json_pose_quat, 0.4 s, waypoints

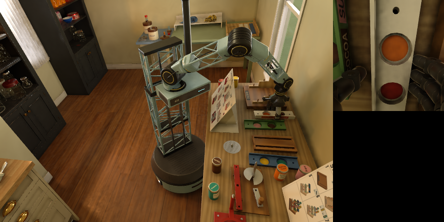R 511 535 23, -1 1 -100, -79 62 1, 82, tips 0 -54 176, 30 51 178, 0 52 178, -30 52 178. Base. Camera 1202 -566 1084, -71 29 -64, 47 87 -12
{"arm": {"position": [0.511, 0.535, 0.023], "rotation": [0.001, 0.437, -0.900, -0.005], "gripper": 0.082, "thumb": [0.000, -0.054, 0.176], "index": [0.030, 0.051, 0.178], "middle": [0.000, 0.052, 0.178], "ring": [-0.030, 0.052, 0.178]}, "base": [0.000, 0.000, 0.000]}

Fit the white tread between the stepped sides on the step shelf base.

{"arm": {"position": [0.510, 0.535, 0.021], "rotation": [-0.001, 0.436, -0.900, -0.001], "gripper": 0.061, "thumb": [0.000, -0.042, 0.176], "index": [0.030, 0.039, 0.178], "middle": [0.000, 0.040, 0.178], "ring": [-0.030, 0.046, 0.178]}}
